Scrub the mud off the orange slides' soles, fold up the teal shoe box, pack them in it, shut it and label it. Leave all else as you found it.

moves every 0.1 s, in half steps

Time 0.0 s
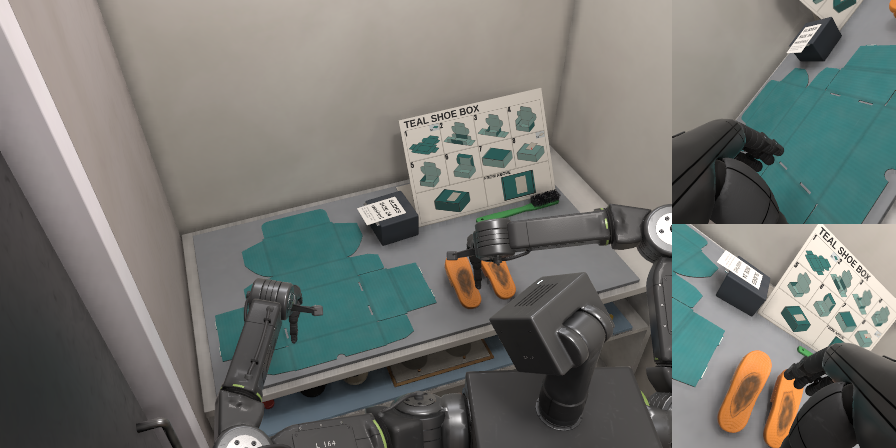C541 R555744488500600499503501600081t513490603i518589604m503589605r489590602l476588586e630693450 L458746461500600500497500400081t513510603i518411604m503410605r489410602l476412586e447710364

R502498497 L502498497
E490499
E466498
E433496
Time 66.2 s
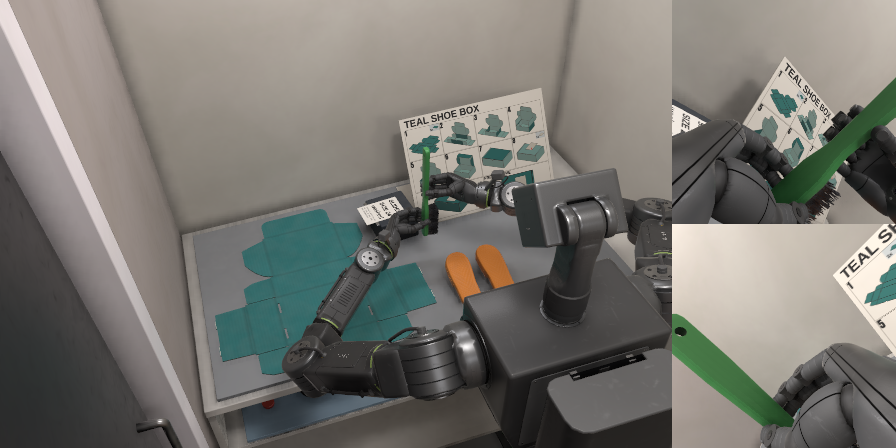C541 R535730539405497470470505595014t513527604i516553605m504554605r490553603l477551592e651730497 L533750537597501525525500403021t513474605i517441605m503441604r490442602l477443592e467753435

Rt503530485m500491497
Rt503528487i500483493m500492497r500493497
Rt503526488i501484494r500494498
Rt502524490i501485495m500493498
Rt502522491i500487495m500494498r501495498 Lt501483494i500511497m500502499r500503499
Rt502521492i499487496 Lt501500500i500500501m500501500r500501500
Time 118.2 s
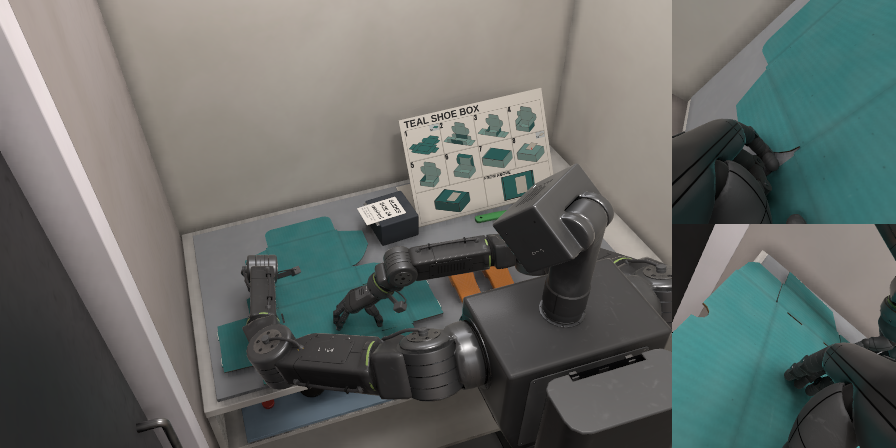C541 R490787488498600499400498498081t514492602i517589604m503590605r489590602l477588586e588737491 L433793519504600491539490408027t514487591i513432592m505463563r492466555l482467550e453734429

R508494517500502494500 L506504461
Rt499499501 L505504459i500504501
R504498504500500497500t500496501 L505502459i500502501
L506502461i500501501
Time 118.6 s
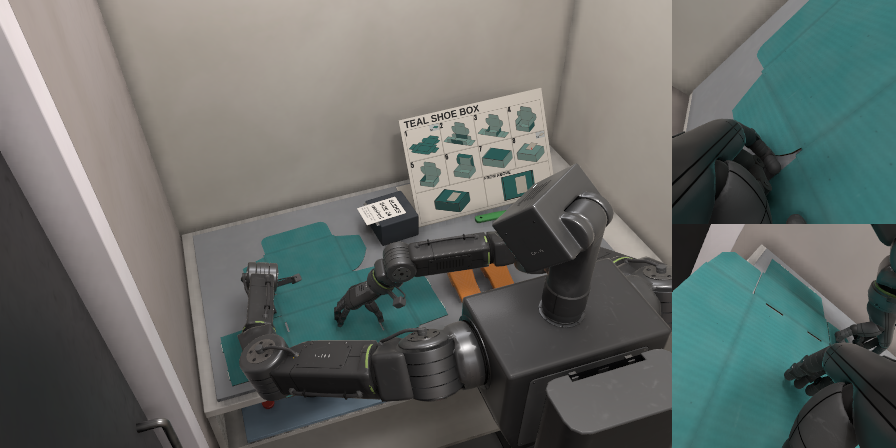C541 R490787490501600499400501499081t512490603i517589604m503590605r489590602l477588586e588736491 L433793513504600491539490408024t514487591i513437592m505463563r492466555l482467550e451733422

Rt501498500 L506502461i500499501e488486470
L506502466
L505502473i499498500
hold
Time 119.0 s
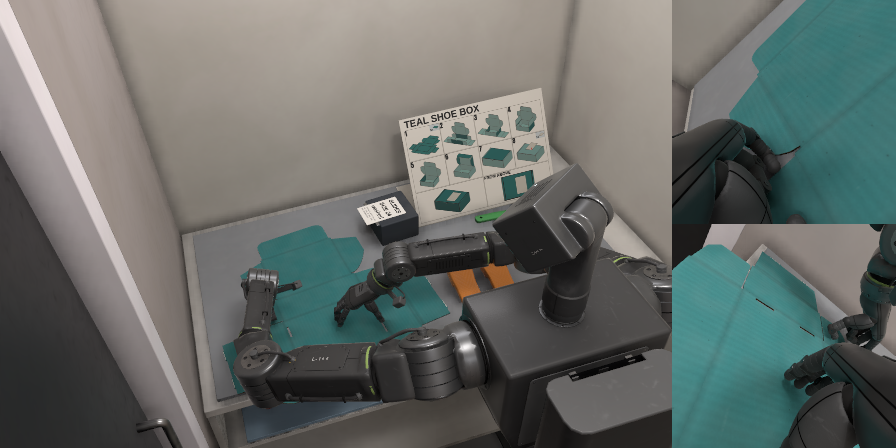C541 R490787490501600499400501499081t513489603i517589604m503590605r489590602l477588586e588736491 L434793508504600491539490408025t514487591i513435591m505463563r492466555l482467550e449731417

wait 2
Li500499501
hold
L501502496
L503496494
L504484493i499500501
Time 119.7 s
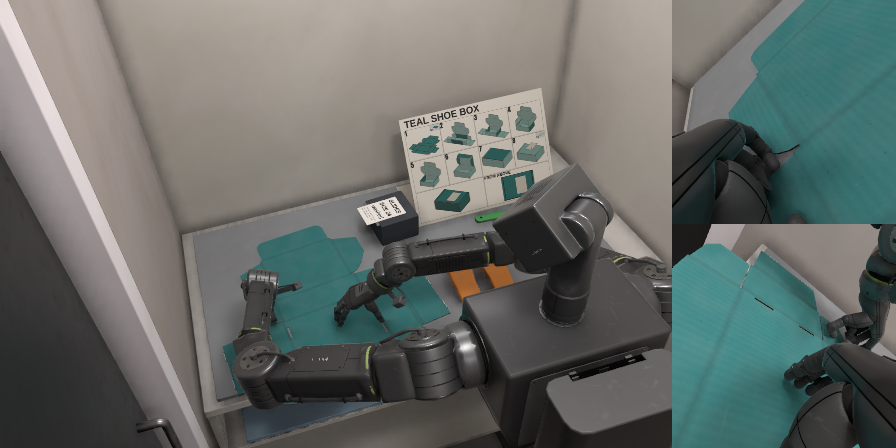C541 R490787490501600499400501499081t513489603i517589604m503590605r489590602l477588586e588736491 L434793507504599491539490408026t514487591i513433592m505463563r492466555l482467550e449730417

L507472490
L510460487
R503498503501498501500 L516456482i500500499
R503498511500494503500 L522460476501500501500
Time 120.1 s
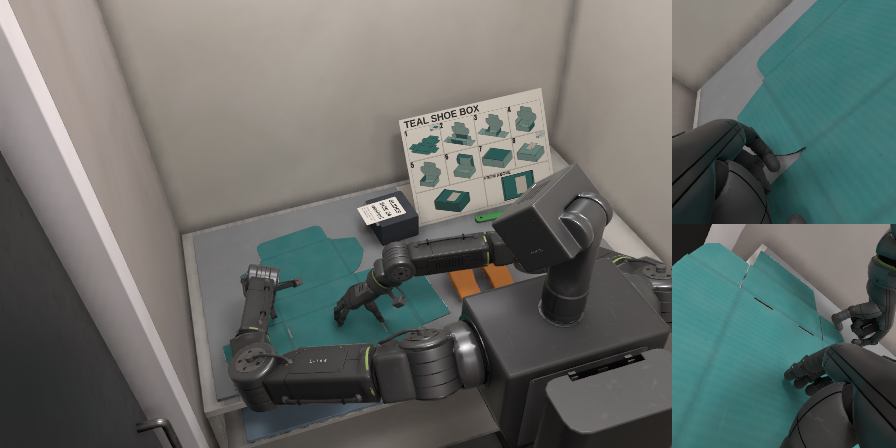C541 R490787491501600500400501498081t513489603i517589604m503590605r489590602l477588586e588736491 L435787505504599491539490408026t514487591i513434592m505463563r492466555l482467550e447728414

R501500518500490503500 L529466469506500503500
R501504524500486503500 L535470458508500503500
R501506521500488503500 L542472448513500504500
R501510513 L549474439517500506500
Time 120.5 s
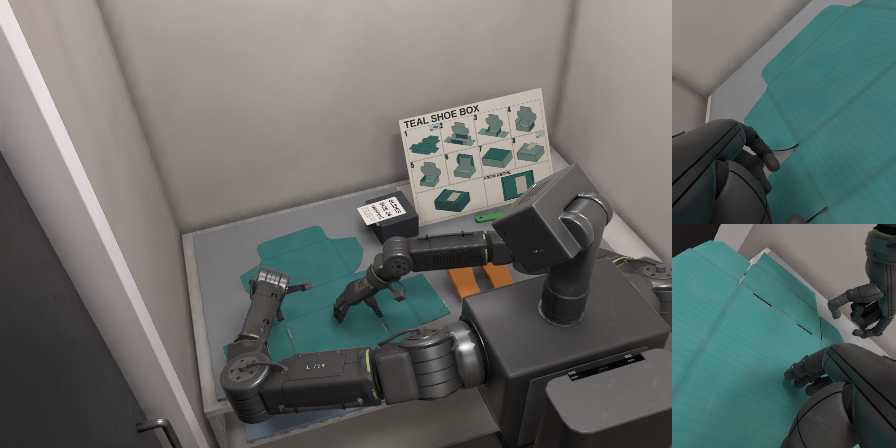C541 R490788495499600499400499491081t513489603i517589604m503590605r489590602l477588586e588737491 L440782499501600496539496408026t514487591i513434591m505463563r492466555l482467550e446724406

R503514506 L555476430518502507500
R503516500 L562478423521502507500
R503514500 L562480420521502507500
L561484419521502507500
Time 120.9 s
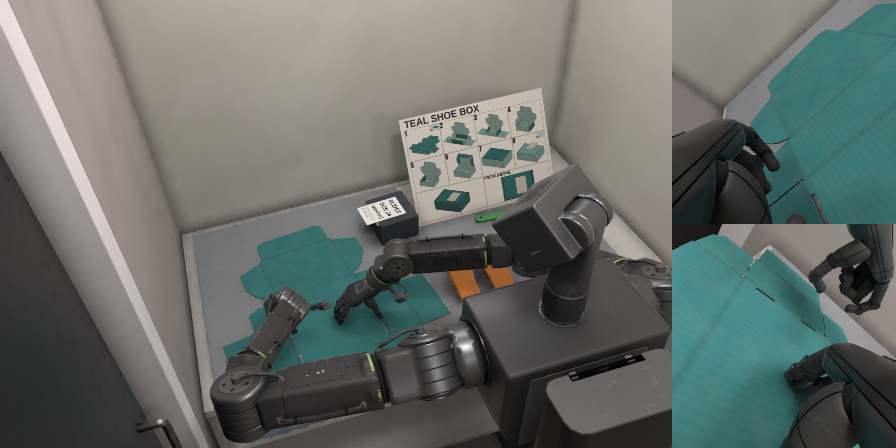C541 R490790495499600499400499490081t513489603i517589604m503590605r489590602l477588586e587738490 L449779487496600508539509408026t514487591i513434591m505463563r492466555l482467550e445715393

L558488422521502507500
L555494425520502506500
Rm500499500 L551498426520502506500e512456449
L548502426520502506500
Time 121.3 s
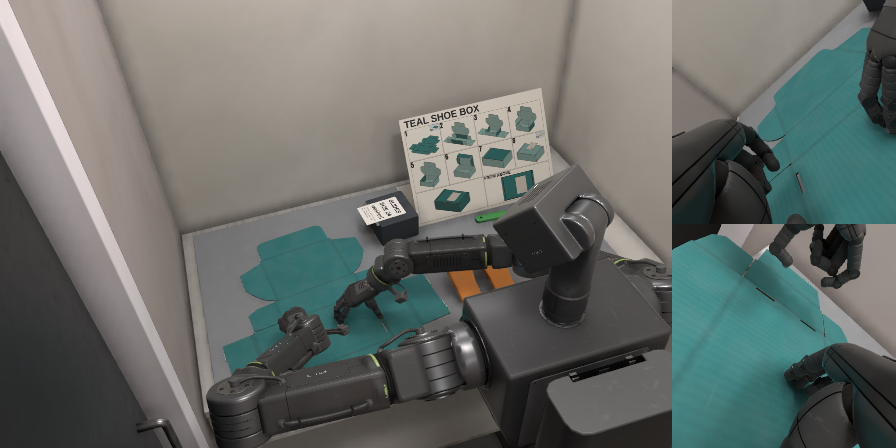C541 R490790495499600499400499490081t513489603i517589604m503590605r489590602l477588586e587738490 L458778475491598520537522410026t514487591i513434591m505463563r492466555l482467550e446706383

L547504424520502506500
Rm500499501 L547508422521502507500
Rt500501500 L548512420521502507500
L548518423521502507500
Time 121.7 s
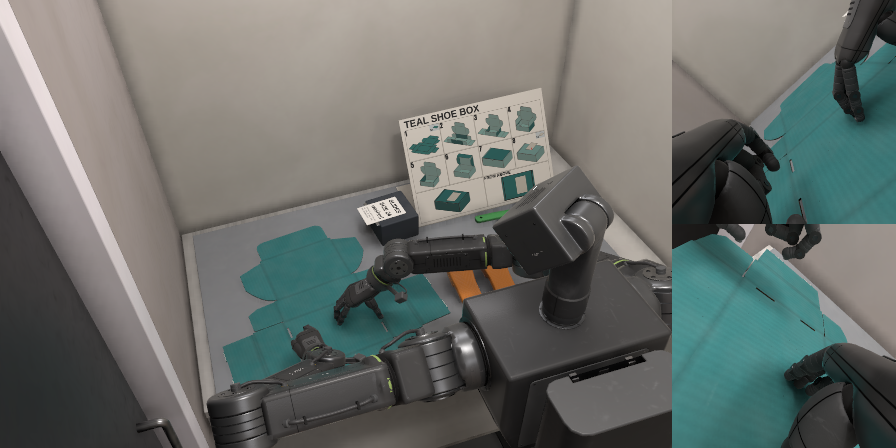C541 R490790495499600499400499490081t513489603i517589604m503590605r489590602l477588586e587739490 L465779462487594532535534413026t514487591i513434591m505463563r492466555l482467550e449701377

L545524429521502507500
L541528436520502506500
L533528445517502506500
Rm500498501 L526528458511500503500
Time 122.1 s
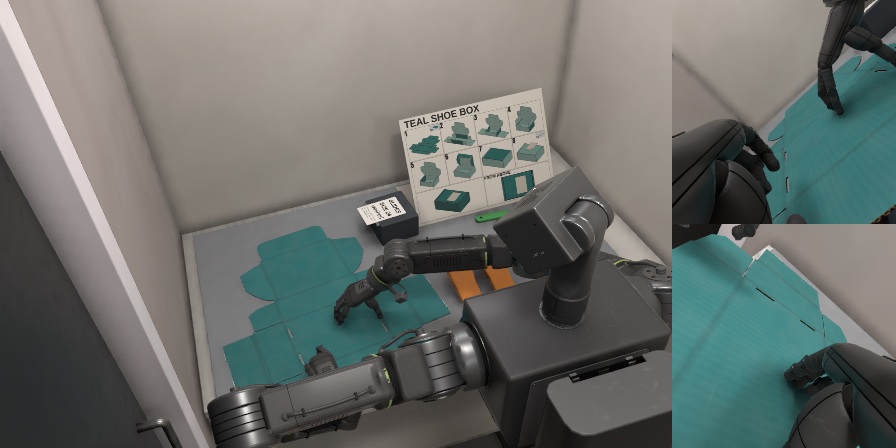C541 R490790495499600499400498490081t513489603i517589604m504590605r489590602l477588586e587739490 L471784452483589542533545417026t514487591i513434591m505463563r492466555l482467550e449702376

L519532473507500502500
R503502497 L512542486
Rt499501500 L506548497
L501548501
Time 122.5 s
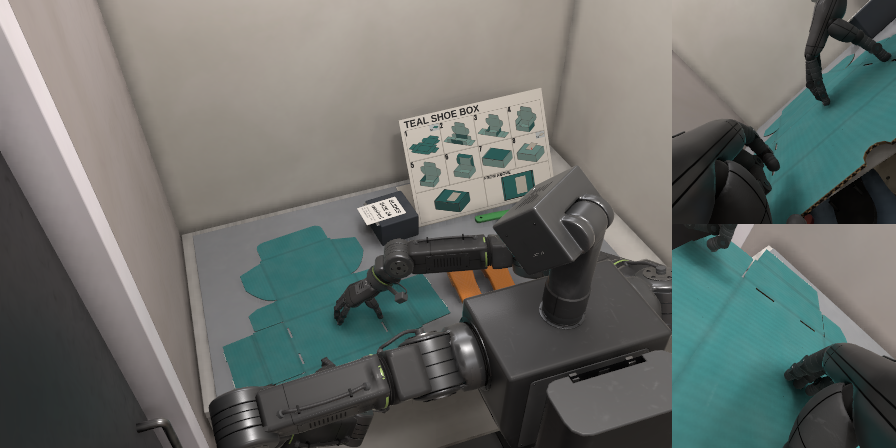C541 R490790495498600500400498491081t512490603i517589604m503590606r489590602l477588586e587739490 L472791450483588544533547418026t514487591i513434591m505463563r492466555l482467550e447708379

L498536510
Rt500501500 L497522517
Rm500499500 L494508525
Rt501502500 L491502528
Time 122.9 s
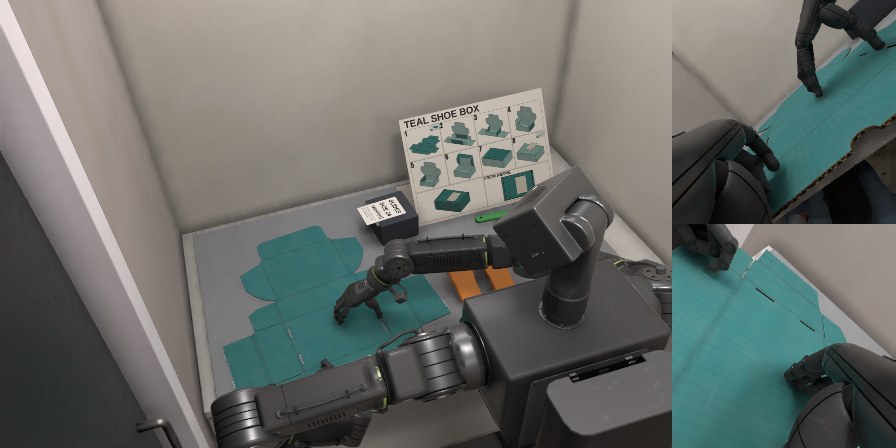C541 R490790495498600500400498491081t512491603i517589604m503590605r489590602l477588586e587739490 L472795453483588544533547418026t514487591i513434591m505463563r492466555l482467550e446712382

L491498525
Rt501503501
Rt501502500m500498500 L498498507
hold
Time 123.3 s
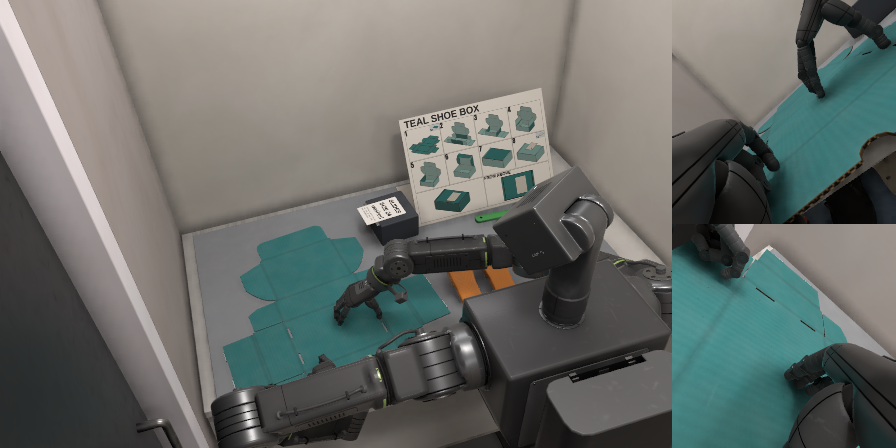C541 R490790495499600500400499490081t513492603i517589604m503590605r489590602l477588586e587739490 L470795456483589543533546418026t514487591i513434591m505463563r492466555l482467550e446713383

hold
hold
hold
Rm501498501
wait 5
Rm500497501
hold
hold
Rt500501501
hold
Rm501498501
hold
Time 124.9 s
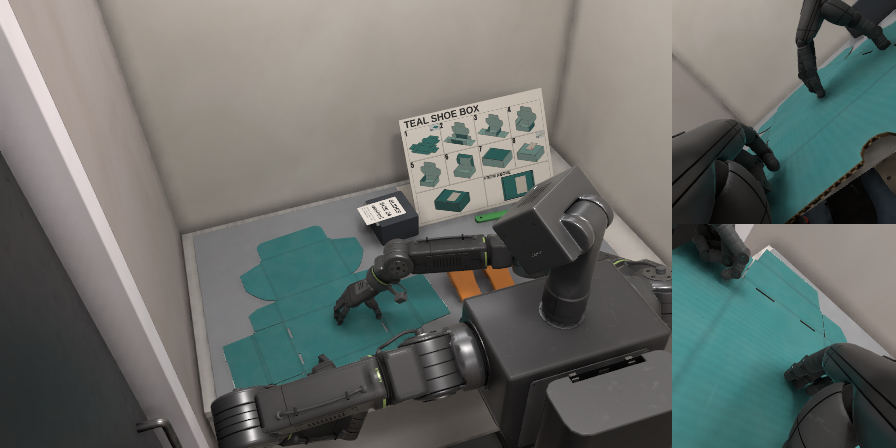C541 R490790495499600500400499491081t513494604i517589604m503590606r489590602l477588586e587739490 L470795456483589543533547418026t514487591i513434591m505463563r492466555l482467550e446713383

hold
Rm501498500
Rt499500500
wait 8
L501492501
L499486504499500501500
L499478504496500499500
